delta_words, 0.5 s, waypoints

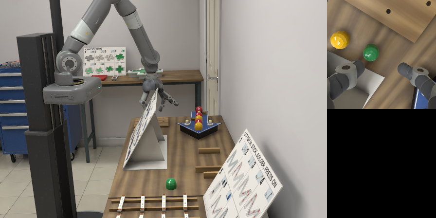R -69 572 1983, 3 100 1, 89 -4 45, 52, tips 0 -39 176, 30 125 157, 0 36 178, -30 124 158. Base. Camera 700, -1 28 96, 100 3 0

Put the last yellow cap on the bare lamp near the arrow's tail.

R left 91 down 33 near 30 ccw 7 tipleft 1 open 1t500500500i500500500m500500500r500502499 B500500500
